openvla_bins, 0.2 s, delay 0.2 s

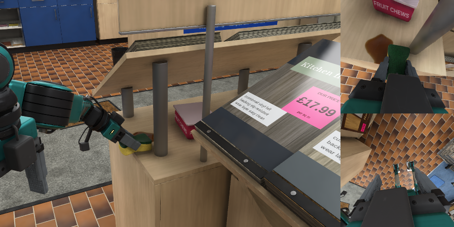R -223 132 468, 0 91 42, -33 40 -86, 94. L -121 89 1047, 63 50 59, 46 37 -81, 46. Camera 554, 0 -91 -42

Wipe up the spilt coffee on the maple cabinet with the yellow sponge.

128 128 128 128 128 128 255 128 128 128 128 128 128 121
